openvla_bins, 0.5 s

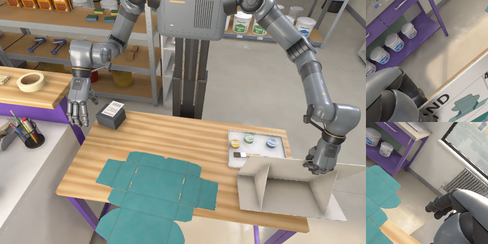R -356 -37 835, -3 68 73, -13 72 -68, 96, tips 17 -13 122, 29 106 123, 6 107 125, -18 107 121. L 458 154 804, 2 42 91, 18 -90 41, 0, tips 18 -37 124, 24 -51 125, 6 -51 124, -13 -50 120. Base. Camera 1752, 3 -68 -73

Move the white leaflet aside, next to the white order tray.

128 128 128 128 128 128 255 128 128 128 128 128 128 128 128 128 128 128 128 127 149 127 131 127 126 0 128 128 128 128 128 128 128 128 128 128 128 128 128 128 128
